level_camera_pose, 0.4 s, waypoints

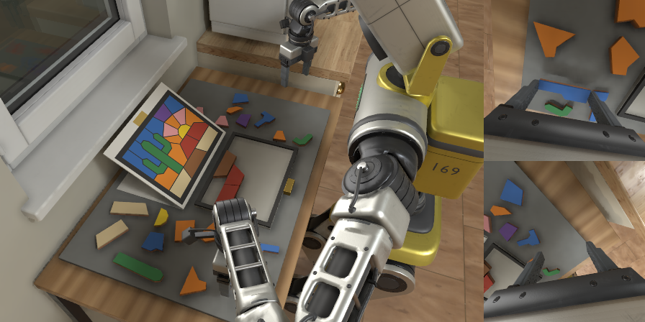R 165 704 966, 0 100 0, 76 0 65, 81. L -16 785 379, -1 100 0, 29 0 96, 94. Base. Camera 839, 0 75 66, 100 0 0
R541676492500600500576500565081 L496696345499600500529500596094 B500500500

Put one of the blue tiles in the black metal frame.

L505693374499600500570501572091
